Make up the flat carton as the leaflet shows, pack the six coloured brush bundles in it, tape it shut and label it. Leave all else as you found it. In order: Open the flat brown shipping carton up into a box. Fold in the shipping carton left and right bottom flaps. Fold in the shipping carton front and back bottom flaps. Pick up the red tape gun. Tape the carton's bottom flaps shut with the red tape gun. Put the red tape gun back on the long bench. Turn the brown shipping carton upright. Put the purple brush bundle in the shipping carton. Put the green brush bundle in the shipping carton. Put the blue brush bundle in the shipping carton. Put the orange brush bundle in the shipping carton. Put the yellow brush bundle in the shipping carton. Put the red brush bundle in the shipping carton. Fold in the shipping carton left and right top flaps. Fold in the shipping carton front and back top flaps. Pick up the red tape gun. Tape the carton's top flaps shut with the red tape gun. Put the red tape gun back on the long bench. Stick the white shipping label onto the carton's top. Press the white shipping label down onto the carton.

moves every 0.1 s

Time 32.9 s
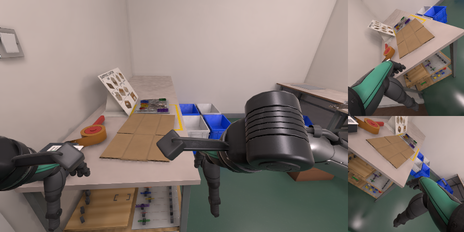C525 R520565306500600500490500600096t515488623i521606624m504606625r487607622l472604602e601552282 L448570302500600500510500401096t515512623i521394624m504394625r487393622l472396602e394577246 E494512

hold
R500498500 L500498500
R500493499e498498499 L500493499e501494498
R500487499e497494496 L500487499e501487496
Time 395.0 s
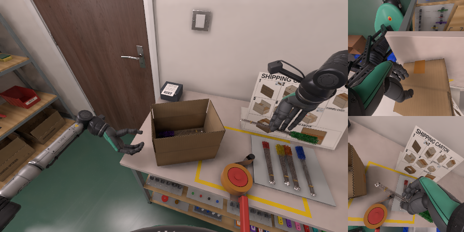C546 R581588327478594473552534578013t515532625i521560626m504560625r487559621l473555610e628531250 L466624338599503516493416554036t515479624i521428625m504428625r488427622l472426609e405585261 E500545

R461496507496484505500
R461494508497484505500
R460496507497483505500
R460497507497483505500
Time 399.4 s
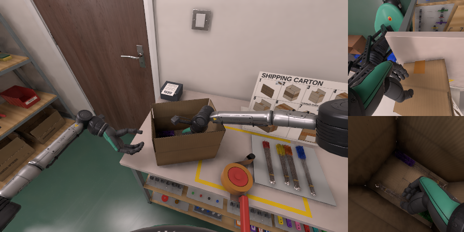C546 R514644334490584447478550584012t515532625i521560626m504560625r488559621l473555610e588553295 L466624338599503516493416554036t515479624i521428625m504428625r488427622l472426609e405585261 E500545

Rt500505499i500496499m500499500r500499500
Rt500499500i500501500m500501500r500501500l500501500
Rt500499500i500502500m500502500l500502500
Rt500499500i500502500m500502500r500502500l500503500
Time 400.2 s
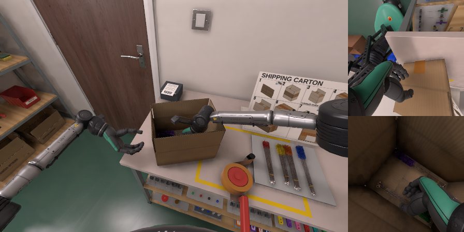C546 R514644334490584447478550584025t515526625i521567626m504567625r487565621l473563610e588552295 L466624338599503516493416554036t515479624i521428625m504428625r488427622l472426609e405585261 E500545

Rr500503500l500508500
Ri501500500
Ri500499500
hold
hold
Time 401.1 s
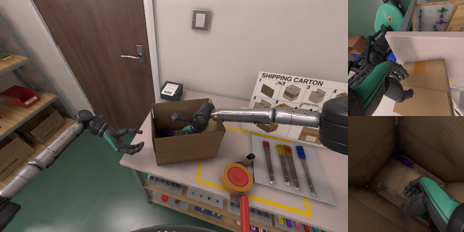C546 R514640335490584447478550584028t515525624i521568625m504568625r487568621l473571610e589551295 L466624338599503516493416554036t515479624i521428625m504428625r488427622l472426609e405585261 E500545

R501473501
R500466501
R500460502
R500456502
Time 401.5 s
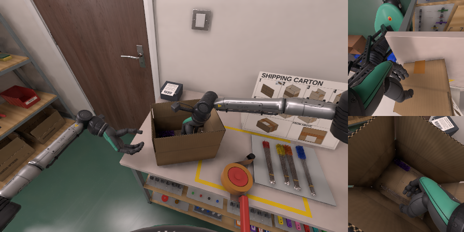C546 R515626336490585448479549584028t515525624i521568625m504568625r487568621l473571610e592545295 L466624338599503516493416554036t515479624i521428625m504428625r488427622l472426609e405585261 E500545

R499453502
R498451502e504477500
R499448502
R500447502
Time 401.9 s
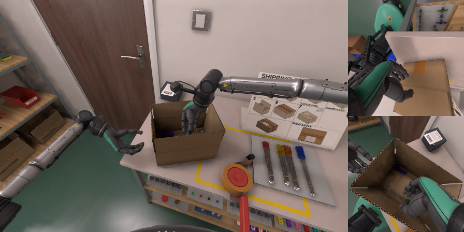C546 R514607337489585448478549584028t515525624i521568625m504568625r487568621l473571610e595536295 L466625338599503516493416554036t515479624i521428625m504428625r488427622l472426609e405585261 E500545

R502457501499502499500
R503469501500504499500
R503483501500503499500
hold
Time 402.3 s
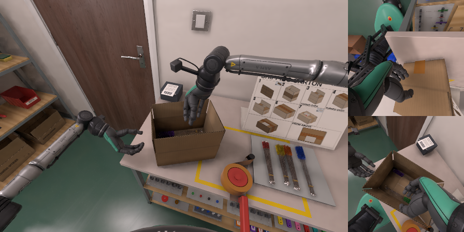C546 R515593337489585448482549585028t515525624i521568625m504568625r487568621l473571610e596531294 L466625338599503516493416554036t515479624i521428625m504428625r488427622l472426609e405585261 E500545

hold
hold
R518496498501507498500t500499500i500501500m500501500r500501500
R538491495502514496500
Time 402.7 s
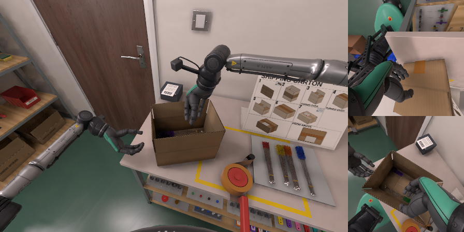C546 R518592337488585449486550586028t515525624i521568625m504568625r487568621l473571610e598530293 L466625338599503516493416554036t515479624i521428625m504428625r488427622l472426609e406585261 E500545

R552490493503517496500
R553493493503517496500e533492470
R548497493503517495500
R541499494503516495500
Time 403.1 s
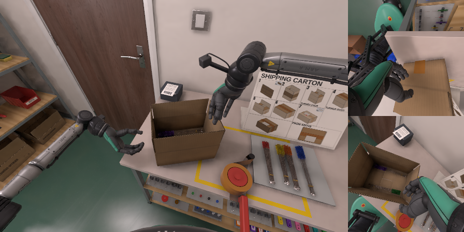C546 R538589335481588457511545588029t515524624i521569625m504569625r487569621l473571610e611527281 L465624338599503516494416554036t515479624i521428625m504428625r488427622l472426609e405585261 E500545

R535500494502516495500
R533501494502516495500
R532502495502517495500
R531502495503517495500
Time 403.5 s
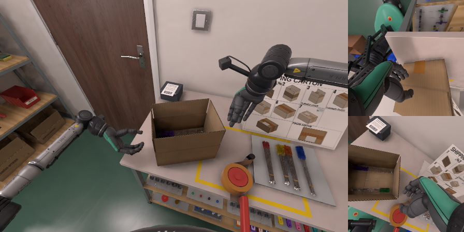C546 R552590333478591465534541585030t515524624i521569625m504569625r487569621l473571610e619527271 L466625338599503516493416554036t515479624i521428625m504428625r488427622l472426609e405585261 E500545

R529503495503516495500
R528505495503516495500
R527505496502516495500
R527505496502517495500
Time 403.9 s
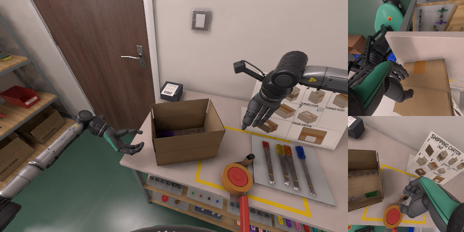C546 R564592331477594475556534575030t515524624i521569625m504569625r487569621l473571610e623529265 L466624338599503516493416554036t515479624i521428625m504428625r488427622l472426609e405585261 E500545

R528505496503517495500
R528506495503517495500
R530505495503516495500
R530505495503516495500
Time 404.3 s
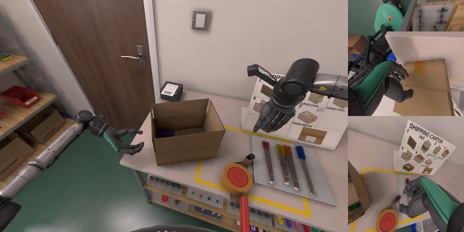C546 R576594330478596485575527561030t515524624i521569625m504569625r487569621l473571610e625530259 L466624338599503516493416554036t515479624i521428625m504428625r488427622l472426609e405585261 E500545

R531504495502517495500
R532505496502517495500
R535508495503517495500
R537511494503516495500
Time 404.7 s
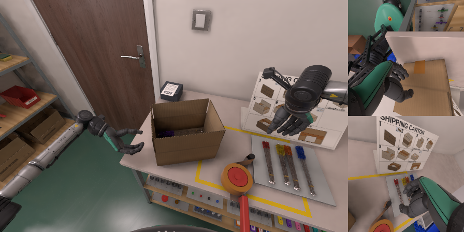C546 R590597328482598493589519541030t515524624i521569625m504569625r487569621l473571610e627532253 L466625338599503516493416554036t515479624i521428625m504428625r488427622l472426609e405585261 E500545

R541513493503516495500
R543515494503517495500
R543517494503517495500
R542518495503517495500
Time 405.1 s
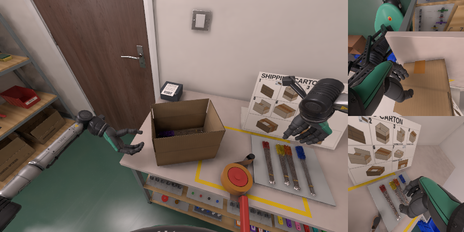C546 R608603326488599501597512519030t515524624i521569625m504569625r487569621l473571610e629533247 L466624338599503516493416554036t515479624i521428625m504428625r488427622l472426609e405585261 E500545

R541520495503517495500
R539521495503516495500
R535521495503516495500
R531521495503517495500
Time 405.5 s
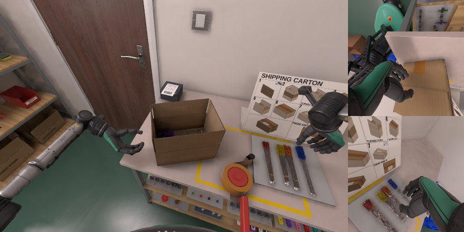C546 R624612324495600507600505496030t515524624i521569625m504569625r487569621l473571610e629535246 L466624338599503516493416554036t515479624i521428625m504428625r488427622l472426609e405585261 E500545

R527521495503515495500
R525521495502513496500
R522522495501510497500e499501508
R519522497501506498500
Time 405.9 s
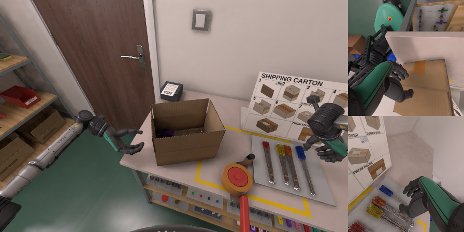C546 R635621322503599510597500477030t515524624i521569625m504569625r487569621l473571610e628536249 L466624338599503516494416554036t515479624i521428625m504428625r488427622l472426609e405585261 E500545

R517522498501504499500
R515523497501503499500
R512525497501503499500
R509524498501503499500
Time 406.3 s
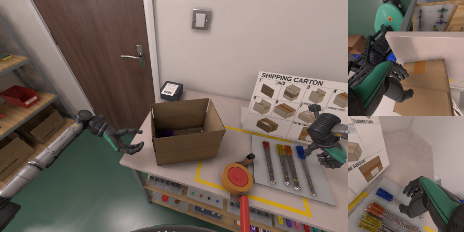C546 R642630322505599512596499472030t515524624i521569625m504569625r487569621l473571610e627537252 L466624338599503517493416554036t515479624i521428625m504428625r488427622l472426609e405585261 E500545

R505516499
hold
hold
hold
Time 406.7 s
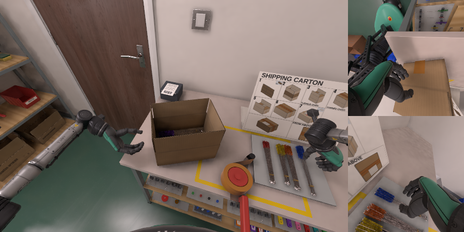C546 R643635321505599512596499470030t515524624i521569625m504569625r487569621l473571610e627538254 L466624338599503516493416554036t515479624i521428625m504428625r488427622l472426609e405585261 E500545

hold
R501508501
R501517501
R501519501
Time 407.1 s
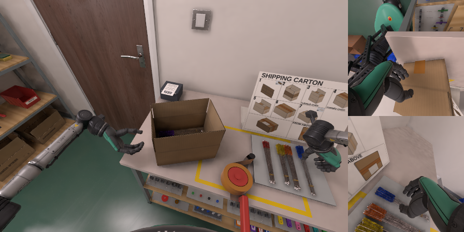C546 R643638322505599512596499470030t515524624i521569625m504569625r487569621l473571610e626540256 L466624338599503516493416554036t515479624i521428625m504428625r488427622l472426609e405585261 E500545

R500515501
R500512500
R500510499
R500508499
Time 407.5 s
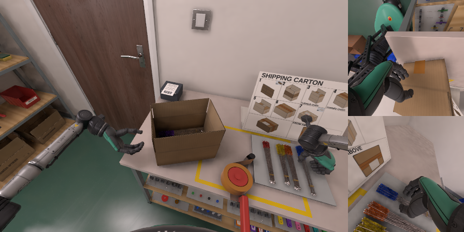C546 R644644322505599512596499470030t515524624i521569625m504569625r487569621l473571610e624542259 L466624338599503516493416554036t515479624i521428625m504428625r488427622l472426609e405585261 E500545

R500506500
hold
R500501500
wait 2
Rt500505500i500495500m500496500r500496500l499496500
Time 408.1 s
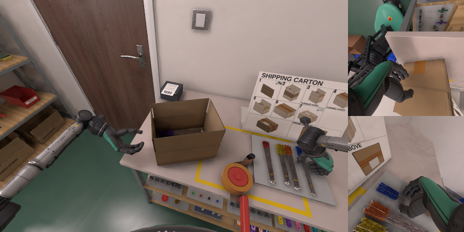C546 R644645322505599512596498470029t515524624i521569625m504569625r487569621l473571610e624542260 L466624338599503516493416554036t515479624i521428625m504428625r488427622l472426609e405585261 E500545

hold
Ri500495500m500496500r500496500l500495500
Rt500504500i500495500m500496500r500496500l500494500
Rt500503500i500495500m500496500r500496500l500494500
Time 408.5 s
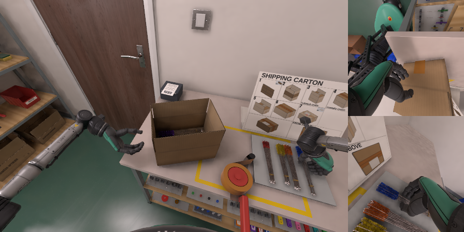C546 R644645322505599512596498471019t515529624i521563625m504564625r487565621l473566610e624542260 L466624338599503516493416554036t515479624i521428625m504428625r488427622l472426609e405585261 E500545

Rt500503500i500495500m500496500r500496500l500494500
Rt500504500m500496501r500496500l500494500
Rt500499500i500500499m500496501r500496500l500494500
Rm500496501r500495500l500494499
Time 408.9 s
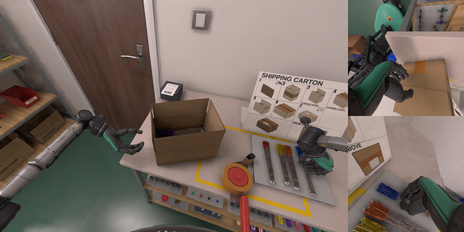C546 R644645322505599512596498470015t515530625i521560626m504560625r487560621l472558610e624542260 L466624338599503516493416554036t515479624i521428625m504428625r488427622l472426609e405585261 E500545

Rt501507498i500495499m500500499r500495500l500499499
Rt501515496i500492498m500500499
Rt501520494i500490497m500499498
Rr501497499
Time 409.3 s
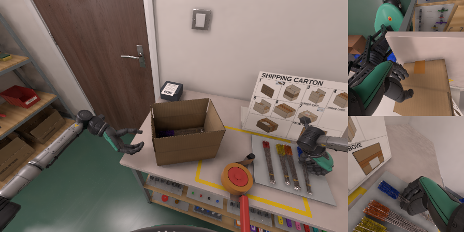C546 R643645322505599512596498471012t515532624i521560625m504559624r487557622l472557609e624542260 L466624338599503516493416554036t515479624i521428625m504428625r488427622l472426609e405585261 E500545

R500499500i499490497m500498499
R500496500
R500492500
R501489500i499488496
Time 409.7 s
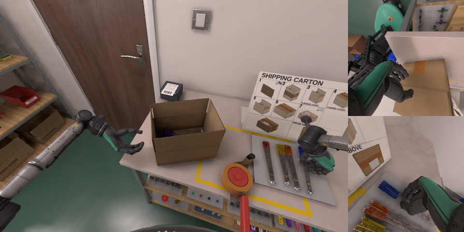C546 R643643322505599512596498471012t516532624i521560626m504559624r488557622l472557609e624542259 L466624338599503516493416554036t515479624i521428625m504428625r488427622l472426609e405585261 E500545

R500487501
R500485500
R500484500
R500482500
